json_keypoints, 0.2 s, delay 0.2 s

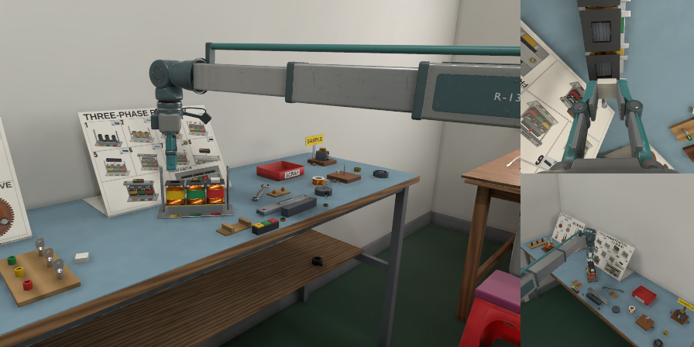R 923 264 144, 1 1 -100, -82 57 0, 23. Base. Camera 43 772 384, 70 -66 -26, -68 -73 1
{"arm": {"points": [922.4, 263.5, 263.6, 940.6, 251.9, 143.7, 905.6, 276.5, 143.6]}, "base": [0.0, 0.0, 0.000]}

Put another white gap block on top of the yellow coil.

{"arm": {"points": [923.7, 256.4, 234.1, 936.7, 248.5, 114.2, 912.0, 265.5, 114.1]}, "base": [-0.2, 0.0, 0.000]}
